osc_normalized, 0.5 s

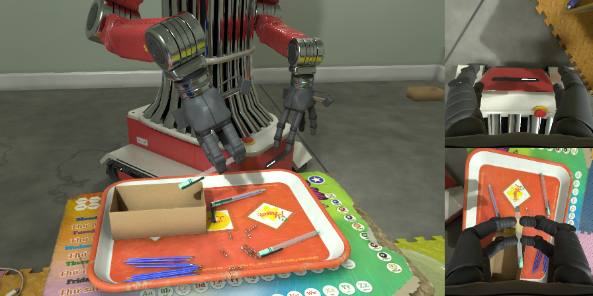R 395 -421 373, 28 24 -93, 82 -57 10, 3, tips 18 -10 130, 18 9 130, -18 9 130, -18 -9 130. L 326 -9 265, -1 0 -100, 0 -100 0, 126, tips 18 74 147, 18 -74 147, -18 -74 147, -18 74 147. Camera 757 -922 703, -54 72 -43, 79 61 1

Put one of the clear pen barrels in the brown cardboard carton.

[-0.523, -0.326, 0.095, 0.443, -0.200, -0.194, 1.00, 0.000, 0.000, 0.000, 0.000, 0.000, 0.000, 0.000, 0.000, 0.000, 0.000, 0.000, 0.000, 0.001, 0.000, 0.002, 0.000, 0.000, 0.000, -1.00, 0.000, 0.000, 0.000, 0.000, 0.000, 0.000, 0.000, 0.000, 0.000, 0.000, 0.000, 0.000]
